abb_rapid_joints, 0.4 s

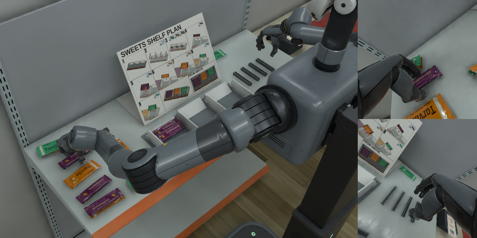R joints -21 69 -1 130 40 -56 39, 468 -373 154, 0 0 -100, 100 0 0, 42, tips 17 17 124, 26 76 125, 6 76 125, -13 40 67. L joints 27 71 -56 81 50 -26 40, 601 473 18, 0 0 -100, -100 -8 0, 46, tips 16 -16 124, 26 -78 125, 6 -79 125, -13 -41 66. Torso joints 797. Base. Camera -307 838 1194, 50 -47 -73, -66 -75 3
T_ROB_R: MoveAbsJ [-20.5,69.4,-0.6,129.8,40.1,-55.7,38.8], vmax, fine, tool0;
T_ROB_R: g_MoveTo 42.2;
T_ROB_R: Set_thumb [16.7,17.2,123.7];
T_ROB_R: Set_index [26.2,76.1,125.0];
T_ROB_R: Set_middle [5.6,75.6,124.6];
T_ROB_R: Set_ring [-13.1,39.9,66.8];
T_ROB_L: MoveAbsJ [26.9,70.7,-56.4,80.9,50.5,-26.0,40.0], vmax, fine, tool0;
T_ROB_L: g_MoveTo 46.4;
T_ROB_L: Set_thumb [16.3,-15.6,123.5];
T_ROB_L: Set_index [26.4,-78.4,124.6];
T_ROB_L: Set_middle [5.6,-78.6,124.7];
T_ROB_L: Set_ring [-13.1,-40.5,66.2];
Set_torso [797.1];
Set_base [0.0,0.0,0.0];

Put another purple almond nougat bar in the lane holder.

T_ROB_R: MoveAbsJ [-20.4,69.4,-0.7,129.7,40.1,-55.7,38.8], vmax, fine, tool0;
T_ROB_R: g_MoveTo 42.4;
T_ROB_R: Set_thumb [16.8,17.2,123.7];
T_ROB_R: Set_index [26.7,76.1,125.0];
T_ROB_R: Set_middle [5.6,75.3,124.5];
T_ROB_R: Set_ring [-13.3,39.9,66.2];
T_ROB_L: MoveAbsJ [26.8,70.1,-56.4,80.2,50.1,-25.7,40.0], vmax, fine, tool0;
T_ROB_L: g_MoveTo 40.1;
T_ROB_L: Set_thumb [16.8,-19.4,123.5];
T_ROB_L: Set_index [26.4,-74.4,124.6];
T_ROB_L: Set_middle [5.6,-74.4,124.5];
T_ROB_L: Set_ring [-13.3,-40.7,65.8];
Set_base [-0.1,0.0,0.0];
